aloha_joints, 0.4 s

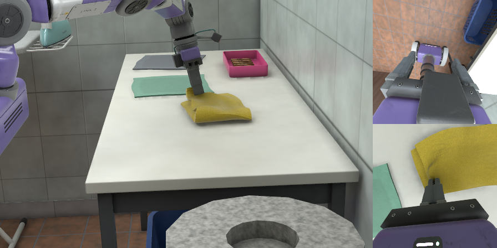R joints 52 68 39 45 -71 71 -112, 475 -587 824, -11 -21 -97, -98 -14 14, 4. L joints -38 37 -13 99 -12 54 35, 429 -13 1015, 0 0 -100, 0 -100 0, 94. Torso joints 241. Camera -1184 -518 1268, 95 -2 -31, -3 -100 -3
[-0.666, 0.653, -0.233, 1.731, -0.211, 0.943, 0.608, 1.00, 0.905, 1.181, 0.678, 0.789, -1.231, 1.239, -1.959, 0.04, 0.241]

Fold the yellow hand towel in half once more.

[-0.666, 0.654, -0.232, 1.730, -0.211, 0.943, 0.608, 1.00, 0.906, 1.151, 0.673, 0.860, -1.231, 1.232, -1.909, 0.01, 0.241]
